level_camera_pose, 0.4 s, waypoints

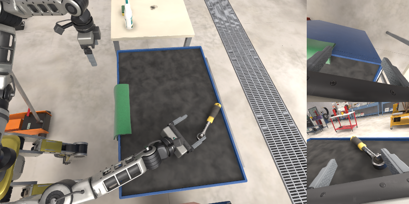R 183 611 207, 80 18 57, 58 0 -82, 98. L -225 518 501, 0 100 0, -11 0 99, 110. Camera 648, 4 89 46, 100 -4 0
R546653302580518557558500418098 L444629375500600500489500599110

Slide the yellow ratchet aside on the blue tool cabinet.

R546653302580518557558500419086
